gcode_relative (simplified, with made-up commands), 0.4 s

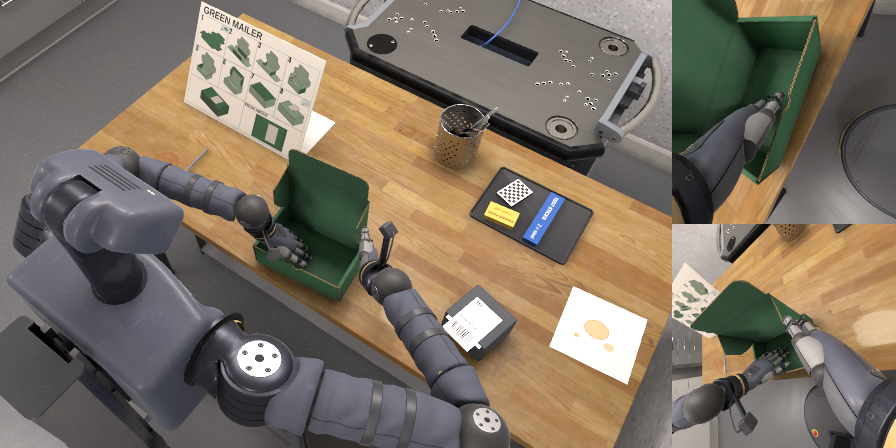R 428 -99 968, -16 93 -33, 78 -9 -62, 30, tips 56 104 75, 27 143 97, 4 153 102, -17 145 97, -40 123 85. L 393 62 785, -35 20 -91, -80 45 40, 29, tips 55 -104 74, 27 -144 97, 4 -153 102, -18 -145 98, -40 -123 85. Base. Camera -102 -491 2063, 45 32 -83, 59 -81 0

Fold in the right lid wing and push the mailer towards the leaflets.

T1 G91 G1 X-18.9 Y-38.6 Z0.6 A-14.3 B-10.4 C8.2 S29.4
T2 G91 G1 X27.3 Y-8.0 Z6.1 A-0.2 B0.2 C-0.9 S22.9
